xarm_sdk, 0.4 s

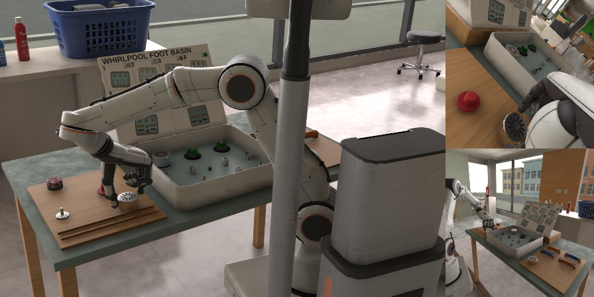R 446 370 39, 1 -3 -100, 47 -88 4, 44, tips 21 21 177, 21 111 178, 9 62 105, -14 57 94, -31 56 85. Base. Camera -795 582 754, 84 -34 -42, -36 -93 2
arm.set_servo_cartesian([445.6, 369.7, 39.2, 177.9, 0.3, 27.8])
arm.set_gripper_position(277)
arm.move_thumb(20.9, 20.9, 176.7)
arm.move_index(21.2, 111.4, 178.4)
arm.move_middle(8.6, 61.9, 105.3)
arm.move_ring(-13.8, 57.2, 93.8)
arm.move_little(-30.6, 55.7, 84.8)
base.move(0.0, 0.0, 0.0)

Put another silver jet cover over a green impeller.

arm.set_servo_cartesian([445.6, 368.9, 35.5, 177.9, 0.2, 27.8])
arm.set_gripper_position(205)
arm.move_thumb(20.9, 27.9, 176.7)
arm.move_index(21.2, 104.9, 178.4)
arm.move_middle(8.8, 61.6, 105.2)
arm.move_ring(-13.8, 57.2, 93.6)
arm.move_little(-30.3, 55.8, 84.8)
